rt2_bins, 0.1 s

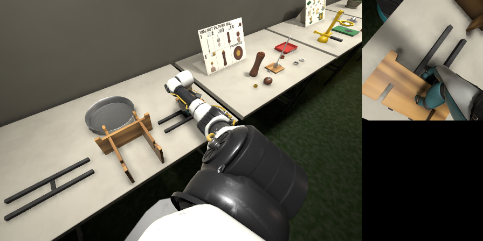R 349 -645 31, -24 -65 -72, 26 67 -69, 33, tips 15 23 125, 24 71 125, 6 70 125, -10 40 66, -21 39 60. Base. Head -55 50. Camera 35 -69 702, 37 -52 -77, -82 -57 0

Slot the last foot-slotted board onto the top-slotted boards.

0 128 128 129 128 128 128 169 128 128 128 128 128 128 128 128 128 128 128 128 128 128 128 128 128 128 128 128
